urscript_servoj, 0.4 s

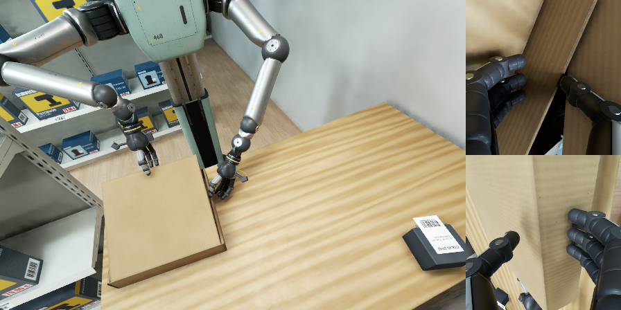R joints 91 59 -122 130 -52 -45 -27, 458 -263 203, 47 -3 -88, -88 5 -47, 55, tips 0 -37 145, 23 36 147, 0 36 147, -23 35 146. L joints 67 19 -124 72 5 0 -102, 597 -51 69, 35 -68 -64, 29 -58 76, 39, tips 0 29 144, 23 -28 147, 0 -28 147, -23 -28 146. Torso joints 924. Base. Camera 1073 -59 805, -65 15 -74, 35 93 -12
servoj([1.5857, 1.0271, -2.1360, 2.2755, -0.8991, -0.7937, -0.4735]) # right
rq_move(144) # right
set_thumb([0.000, -0.037, 0.145]) # right
set_index([0.023, 0.036, 0.147]) # right
set_middle([0.000, 0.036, 0.147]) # right
set_ring([-0.023, 0.035, 0.146]) # right
servoj([1.1745, 0.3310, -2.1651, 1.2505, 0.0853, -0.0061, -1.7716]) # left
rq_move(176) # left
set_thumb([0.000, 0.029, 0.144]) # left
set_index([0.023, -0.028, 0.147]) # left
set_middle([0.000, -0.028, 0.147]) # left
set_ring([-0.023, -0.028, 0.146]) # left
set_torso([0.924])
set_base([0.000, 0.000, 0.0000])

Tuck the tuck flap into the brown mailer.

servoj([1.5841, 1.0288, -2.1359, 2.2709, -0.8906, -0.7915, -0.4834]) # right
rq_move(143) # right
set_thumb([0.000, -0.038, 0.145]) # right
set_index([0.023, 0.034, 0.147]) # right
set_middle([0.000, 0.035, 0.146]) # right
set_ring([-0.023, 0.036, 0.146]) # right
servoj([1.1460, 0.3097, -2.1650, 1.1984, 0.0953, 0.0132, -1.7767]) # left
rq_move(174) # left
set_thumb([0.000, 0.030, 0.145]) # left
set_index([0.023, -0.028, 0.146]) # left
set_middle([0.000, -0.027, 0.146]) # left
set_base([0.000, 0.000, -0.0001])
